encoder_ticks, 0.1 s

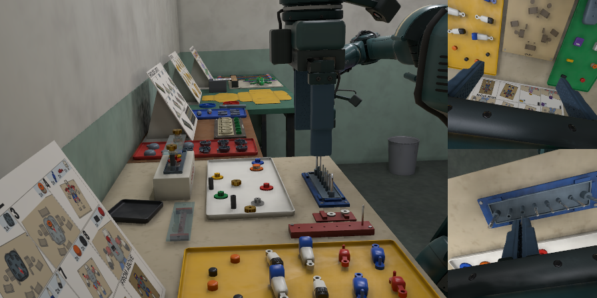R joints 69 81 -82 139 -101 84 -124, 288 -291 94, 0 0 -100, -3 100 0, 3. L joints -25 124 31 97 121 -88 23, 426 376 305, 0 0 -100, 0 100 0, 110. Torso joints 382. Base. Camera 514 904 429, 2 -97 -26, -100 -1 -4
2835,2974,1119,3627,896,3008,638,3,1763,3464,2402,3157,3422,1052,2315,110,382,0,0,2048

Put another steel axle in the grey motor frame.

2834,2973,1118,3628,894,3007,639,0,1763,3464,2402,3157,3422,1052,2315,110,381,0,0,2048
